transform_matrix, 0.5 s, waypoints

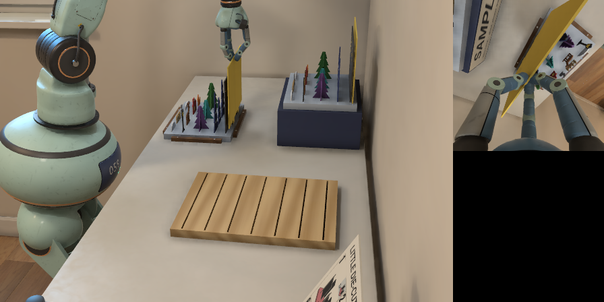R 344 329 218, 2 2 -100, -100 0 -2, 0, tips 0 -9 146, 5 4 146, -5 4 146. Base. Camera 629 -1349 712, -17 89 -43, 98 17 -3
matrix: 0.004 -1.000 0.020 0.344 -1.000 -0.003 0.024 0.329 -0.024 -0.020 -1.000 0.218; gripper: 0.000; thumb: 0.000 -0.009 0.146; index: 0.005 0.004 0.146; middle: -0.005 0.004 0.146
base: 0.000 0.000 0.000

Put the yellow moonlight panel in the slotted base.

matrix: 0.004 -1.000 0.018 0.338 -1.000 -0.003 0.024 0.329 -0.024 -0.018 -1.000 0.215; gripper: 0.030; thumb: 0.000 0.017 0.130; index: -0.022 -0.013 0.120; middle: 0.023 -0.014 0.120
